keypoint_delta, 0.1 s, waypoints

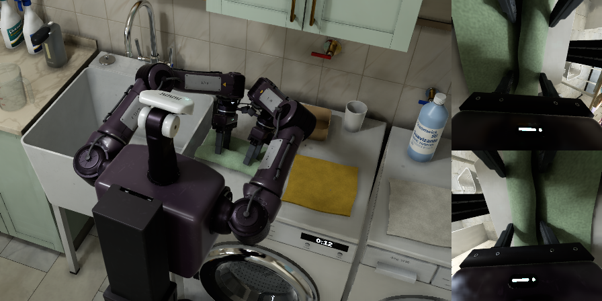R 102 1326 1294, -36 84 -40, 39 52 76, 56. L 7 1327 1343, -11 85 -52, -38 -52 -76, 55. Base. Camera 1361, 1 70 71, 100 -1 0

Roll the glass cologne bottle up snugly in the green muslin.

R501498502497495495500501501 L500499502498495495501502500 B500500500
